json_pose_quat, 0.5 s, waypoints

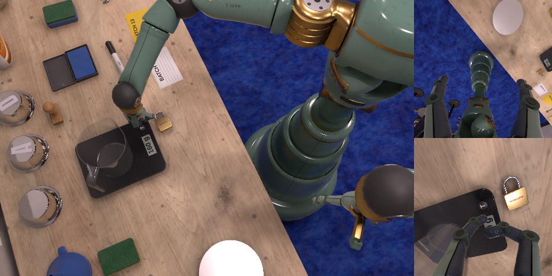R 283 -501 65, 0 0 -100, -50 87 0, 0, tips 0 0 97, 0 7 73. L 399 -10 405, 0 0 -100, 0 -100 0, 83, tips 0 50 96, 0 -49 97. Camera 563 -187 1050, -29 -12 -95, -36 93 -1
{"right": {"position": [0.283, -0.501, 0.065], "rotation": [0.002, -0.258, 0.966, -0.001], "gripper": 0.000, "thumb": [0.000, 0.000, 0.097], "index": [0.000, 0.007, 0.073]}, "left": {"position": [0.399, -0.010, 0.405], "rotation": [0.001, -1.000, 0.000, 0.001], "gripper": 0.083, "thumb": [0.000, 0.050, 0.096], "index": [0.000, -0.049, 0.097]}}

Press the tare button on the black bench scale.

{"right": {"position": [0.284, -0.503, 0.036], "rotation": [-0.002, -0.258, 0.966, -0.001], "index": [0.000, 0.007, 0.072]}, "left": {"rotation": [0.000, -1.000, 0.000, 0.001]}}
